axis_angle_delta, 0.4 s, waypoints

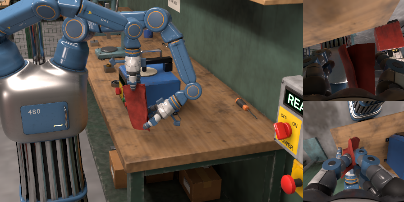R 260 345 1118, 0 0 -100, -97 26 0, 0, tips 0 -13 118, 14 8 120, -18 6 119. L 283 398 962, -17 -81 -56, 96 -27 10, 89, tips 0 57 116, 15 -55 118, -15 -55 118. Camera 1710 8 1682, -88 25 -40, 27 96 0

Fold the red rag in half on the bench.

right position: 0.0 0.0 0.0; thumb: 0.0 1.4 -1.0; index: 0.2 -1.1 -0.5; middle: 0.2 -0.9 -0.5
left gripper: 8.6; thumb: 0.0 -0.3 0.0; index: 0.0 0.3 0.0; middle: 0.0 0.3 0.0
